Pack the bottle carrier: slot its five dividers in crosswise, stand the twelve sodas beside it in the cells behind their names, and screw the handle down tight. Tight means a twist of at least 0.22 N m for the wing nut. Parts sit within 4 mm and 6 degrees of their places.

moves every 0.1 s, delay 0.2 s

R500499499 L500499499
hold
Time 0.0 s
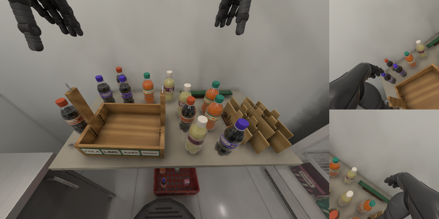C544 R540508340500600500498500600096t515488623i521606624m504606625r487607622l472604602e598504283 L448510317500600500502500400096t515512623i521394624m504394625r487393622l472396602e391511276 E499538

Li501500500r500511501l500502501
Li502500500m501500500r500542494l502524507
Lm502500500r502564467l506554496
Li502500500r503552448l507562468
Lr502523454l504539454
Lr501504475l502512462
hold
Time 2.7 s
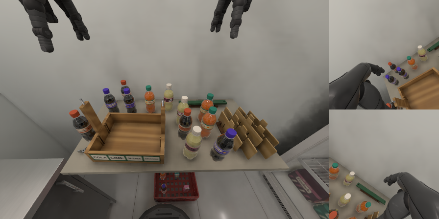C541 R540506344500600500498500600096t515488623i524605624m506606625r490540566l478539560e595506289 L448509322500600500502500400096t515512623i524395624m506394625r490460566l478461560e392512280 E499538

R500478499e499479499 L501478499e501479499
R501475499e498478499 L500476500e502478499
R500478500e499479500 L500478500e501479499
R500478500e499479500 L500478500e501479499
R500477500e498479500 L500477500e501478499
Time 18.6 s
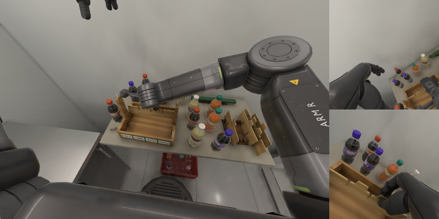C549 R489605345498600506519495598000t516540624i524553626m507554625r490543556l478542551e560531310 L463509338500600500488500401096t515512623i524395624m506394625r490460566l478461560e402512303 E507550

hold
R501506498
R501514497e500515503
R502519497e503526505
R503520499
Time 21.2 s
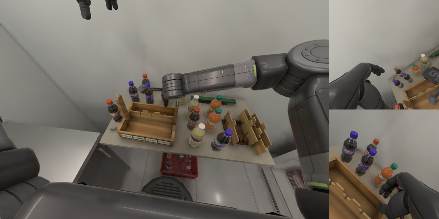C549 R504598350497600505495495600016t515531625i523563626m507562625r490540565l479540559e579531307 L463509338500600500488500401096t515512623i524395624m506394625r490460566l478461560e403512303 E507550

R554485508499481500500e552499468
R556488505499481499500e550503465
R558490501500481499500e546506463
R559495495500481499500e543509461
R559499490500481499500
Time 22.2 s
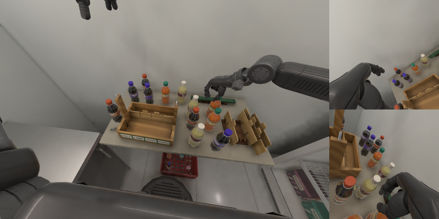C549 R559592349497600501435497576016t515531625i523563626m507562625r490540566l478539560e625536272 L463509338500600500488500401096t515512623i524395624m506394625r490460566l478461560e402512303 E507550

R550515483500480499500e511512477
R551513484500481499500
R552512485500481499500
R554512487500480499500
R554513489500480498500
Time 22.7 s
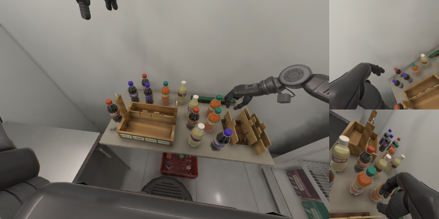C549 R585599341498600500414498551016t515531625i523563626m507562625r490540566l478539560e632545259 L463509339500600500488499401096t515512623i524395624m506394625r490460566l478461560e402512303 E507550

R551515490500481498500
R547514490500483499500e498505508
R539512491500485499500e498502509
R529508493500489499500
R515504496500494499500
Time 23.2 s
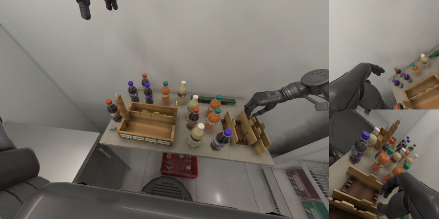C549 R612607336498600500402498521016t515531625i523563626m507562625r490540566l478539560e633550258 L463509338500600500488500401096t515512623i524395624m506394625r490460566l478461560e401512303 E507550

R505500498500498499500
hold
hold
R498499499
R498504499
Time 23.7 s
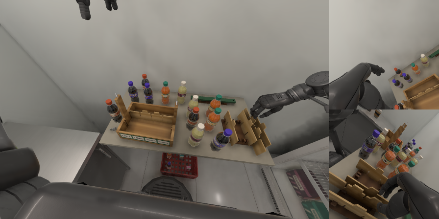C549 R618609334499600500401499513016t515531625i523563626m507562625r490540566l478539560e632550261 L463509338500600500488500401096t515512623i524395624m506394625r490460566l478461560e401512303 E507550

R497513500
R496518501
R496519501500500499500
R497514500t500506500i500494500m500495500
R498508498
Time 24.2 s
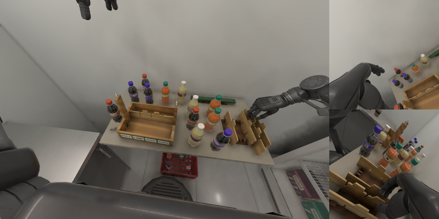C549 R617614335499600500401500513016t515531625i523563626m507562625r490540566l478539560e631552261 L463509339500600500488500401096t515512623i524395624m506394625r490460566l478461560e401512303 E507550

R499502498t500506500i500493500m500494500
R499500498t500506500i500493500m500494500
Rt500505500i500493500m500494500
Rt500506499m500494499
Rt501507497i499496498m499498498r500500499l501500499
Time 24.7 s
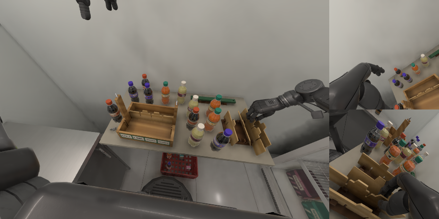C549 R617618335500600500401500514002t515538625i524555626m507555626r490540566l478539560e631553262 L463509338500600500488500401096t515512623i524395624m506394625r490460566l478461560e401512303 E507550

R499496500t502513495i498494497m499496497r500500497l501500497
R499484500t502518493i498492496m499494496
R499469499r500500497
R497455495501505500500m500493497r500500497l501501497e505482486
R493447491501511500500i498491497
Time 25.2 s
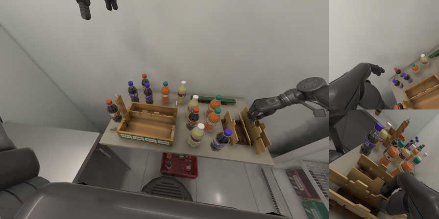C549 R616614335500600500401500513000t515540624i524553626m506554625r490540563l479539557e631553262 L463509339500600499488499401096t515512623i524395624m506394625r490460566l478461560e401512303 E507550

R486445487500515500500r500500497
R478447485500517500500r500501497l500500498
R467452484500518500500
R457458483500518500500r500501497l500500498
R450465485500517500500
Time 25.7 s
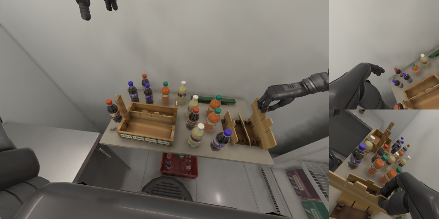C549 R610589330501600501406500534000t515540624i524553626m507554625r490540559l479540554e635546250 L463509338500600500488500401096t515512623i524395624m506394625r490460566l478461560e401512304 E507550

R447471489500517500500
R445478493500518501500r500501499l500501499
R443483494501518501500e498491505
R443489495501518500500e497486510
R443493496500518500500t503516494r499501499l500501499e495485519
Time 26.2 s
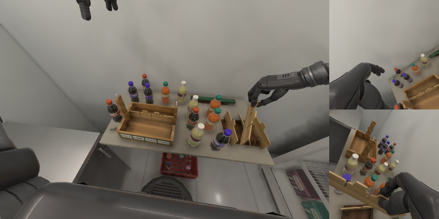C549 R585575325501600501421500561000t515540624i524553626m507554625r490541557l478540552e636543243 L463509339500600500488500401096t515512623i524395624m506394625r490460566l478461560e401512304 E507550

R440496497500518501500e491483529
R438498498500518501500e486480538
R438501499500517500500e481474544
R439503499500518500500
R439504499501518500500
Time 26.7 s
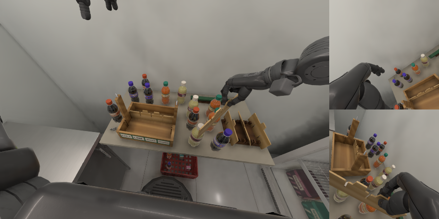C549 R556572323502600501443500582000t515540624i524553626m507554625r489542556l478542551e633535254 L463509339500600500488500401096t515512623i524395624m506394625r490460566l478461560e401512304 E507550

R438505498501518500500
R439506495500518500500
R439508493500518501500e435474553
R442513494501518501500e430479547
R443519496501518500500e424487544
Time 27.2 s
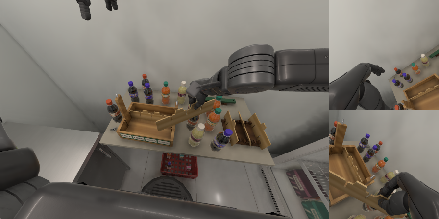C549 R526576322504600500470501595000t515540624i524553626m507554625r489542556l478542551e613521282 L463509339500600500488500401096t515512623i524395624m506394625r490460566l478461560e402512303 E507550

R447524501500518500500e424498538
R451527506500518500500e427505531
R456529511500517500500
R459528513501515500500
R467525514501513500500e452524514
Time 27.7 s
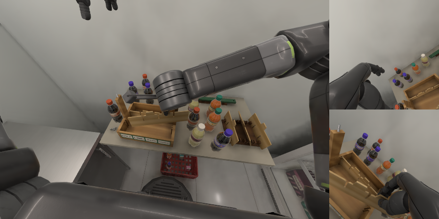C549 R499587323504600500501500600000t515540624i524553626m507554625r489542556l478542551e577516303 L463509338500600500488500401096t515512623i524395624m506394625r490460566l478461560e402512303 E507550

R476518512501509500500e468528511
R488509507500505500500e485521507
Re494509503
R501499499501500501500
hold
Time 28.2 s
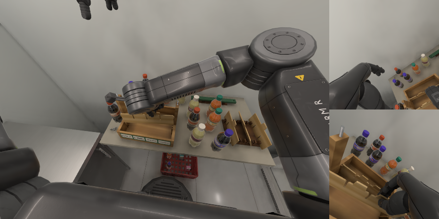C549 R486597329505600499518500598000t515540624i524553626m507554625r489542556l478542551e556527309 L463509338500600499488499401096t515512623i524395624m506394625r490460566l478461560e403512303 E507550

hold
R500499498501501501500
R500499498503502501500e499508502
R501499497503503501500
R501500497503503501500e499512503
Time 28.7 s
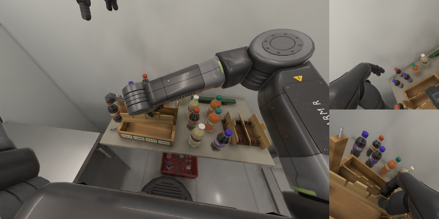C549 R486597329504600501518499598000t515540624i524553626m507554625r489542556l478542551e556528310 L463509338500600500488500401096t515512623i524395624m506394625r490460566l478461560e402512303 E507550

R501500497504502501500e499512503
R501500497504502501500
hold
R501499498
hold
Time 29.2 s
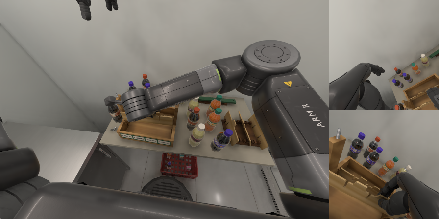C549 R486597329502600506522493597000t515540624i524553626m507554625r489542556l478542551e556533311 L463509338500600500488500401096t515512623i524395624m506394625r490460566l478461560e402512303 E507550

Rt503516494i497491496r500501500
hold
R502501499500500501500e502506501
R502503498e502512502
R502505498501501501500e503516503
R502505498e502516503
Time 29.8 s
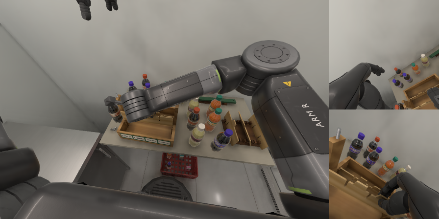C549 R486598329502600506523493597000t515540624i523553626m507554625r490543556l478542551e556533311 L463509338500600500488500401096t515512623i524395624m506394625r490460566l478461560e402512303 E507550

R501505499e501512502
R501502499
hold
hold
hold
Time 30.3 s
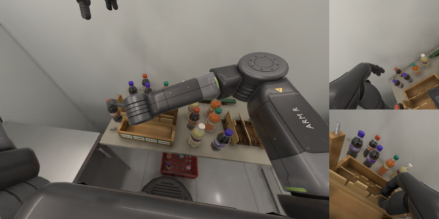C549 R486600328501600507523493597000t515540624i523553626m507554625r490543556l478542551e557539312 L463509338500600499488499401096t515512623i524395624m506394625r490460566l478461560e402512303 E507550

hold
R501499499500499500500e501505501
R501500499500499499500e500508501
Re499510501
R500502499499499499500
R500502499e501509501
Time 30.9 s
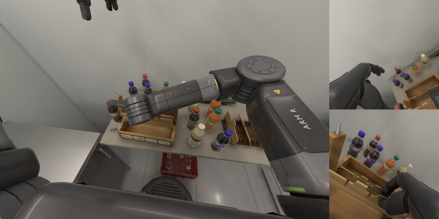C549 R486600328502600507523493597000t515540624i523553626m507554625r490543556l478542551e557541312 L463509338500600500488500401096t515512623i524395624m506394625r490460566l478461560e402512303 E507550

R501504498500500500500e501509501
R502505498501500501500e502509501
R502505499e501508500
R502505499500500502500e503511501
R502505498500500502500e504514500
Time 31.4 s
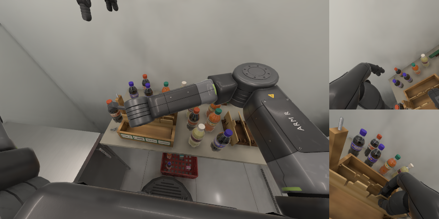C549 R486603328502600507522493597000t515540624i523553626m507554625r490543556l478542551e557546313 L463510338500600500488500401096t515512623i524395624m506394625r490460566l478461560e402512303 E507550

R502503499e503510500
R502505499500500501500e502509500
hold
Rm498492496
hold
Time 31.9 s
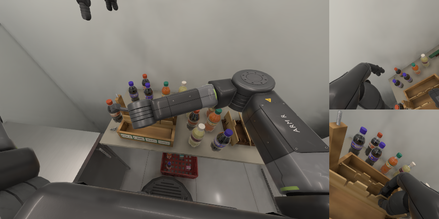C549 R486605329500600507522493597000t515540624i523553626m507554625r490543556l478542551e559550313 L463509338500600499488499401096t515512623i524395624m506394625r490460566l478461560e402512303 E507550

hold
R501507498
R501515498501500501500
R501520498
R501520498
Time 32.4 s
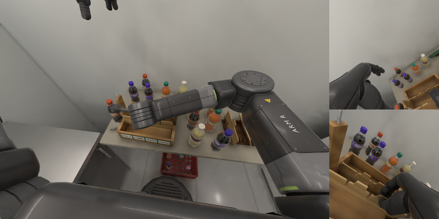C549 R486606328500600507522493597000t515540624i523553626m505554625r490543556l478542551e559551313 L463509338500600500488500401096t515512623i524395624m506394625r490460566l478461560e402512303 E507550

R501519498500500501500
R501516498t502512496i499494498m500494497
R501509498t501504499i500498499m500498499
R501503498t500499500i500501500m500501500
Rt500498500m500501500
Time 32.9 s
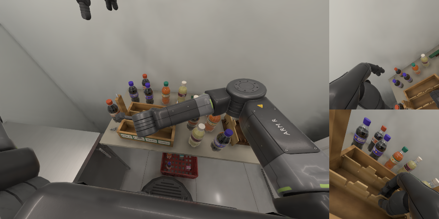C549 R486616328498600507522493597000t515540624i523553626m505554625r490543556l478542551e559557312 L463509338500600499488499401096t515512623i524395624m506394625r490460566l478461560e402512303 E507550

Rt500498500i499501500m500501500
Rt500497500i499502500m500502500
Rt500495500i500507499m500505499r500499501l500499501
Rt500494500i500509499m500508499r500500503
R501499499i501506500m500505500r500498506l501498505
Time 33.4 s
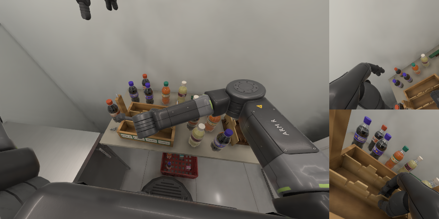C549 R486617328498600507522493597005t514536624i523556626m505557626r490543556l478542551e559558312 L463509338500600500488500401096t515512623i524395624m506394625r490460566l478461560e402512303 E507550

Rt501497500m501502500r500499504l501499504
R501492499500499501500r500497504l501498504
R502478499500497501500i500499500r500498504l501498503e506484501
R505462499500493501500r500499504l501499503
R508450500500487502500r500500502
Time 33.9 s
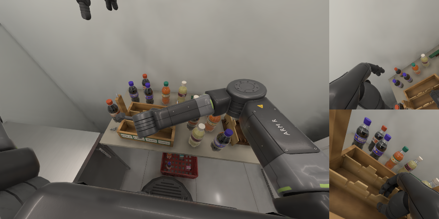C549 R486615328497600507521494598017t515531624i524563626m506563625r490540562l479539556e560558312 L463509338500600500488500401096t515512623i524395624m506394625r490460566l478461560e402512303 E507550

R515445502500482504500r500501501
R523443504500480505500r500501501l500501501e552470489
R532447505499479504500
R539450505499479504500r500500501
R543458505498480504500
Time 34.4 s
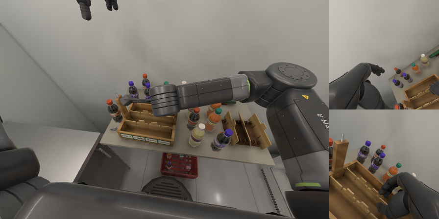C549 R493591329491599506495494600017t515531624i524563626m506563625r490540566l479539559e575545310 L463509338500600500488500401096t515512623i524395624m506394625r490460566l478461560e402512303 E507550

R545464505498480504500
R551472504498479503500
R559481501498479503500
R563492499497479503500
R562502497497479503500
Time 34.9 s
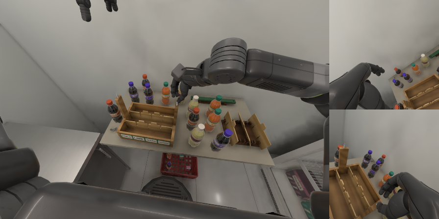C549 R515573332484599498461496592017t515531624i524563626m506563625r490540566l479539559e606541295 L463510338500600500488500401096t515512623i524395624m506394625r490460566l478461560e402513303 E507550

R559511497497479503500
R556517496497479503500
R554521496497479502500
R552523497497479501500
R552526497497479501500e509511481
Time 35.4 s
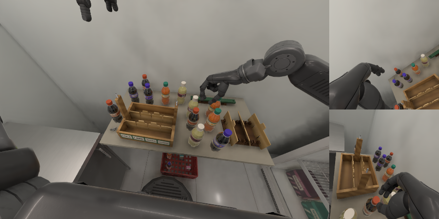C549 R545576330481597487431497573017t515531624i524563626m506563625r490540566l479539559e627551272 L463510339500600500488500401096t515512623i524395624m506394625r490460566l478461560e401513304 E507550

R552528497496479501500e505510488
R551531497496479501500e502510494
R549533498496478501500
R544537499496479500500
R537538501497480500500
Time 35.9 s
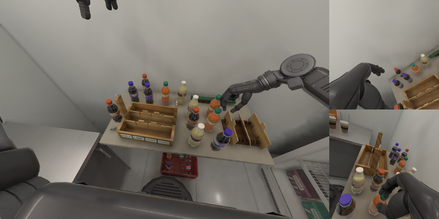C549 R569588329485596476412498547017t515531624i524563626m506563625r490540566l479539559e631556263 L463509339500600500488500401096t515512623i524395624m506394625r490460566l478461560e402512304 E507550

R530537501497482499500
R522531502498485499500
R513520502498490499500
R505509501
hold
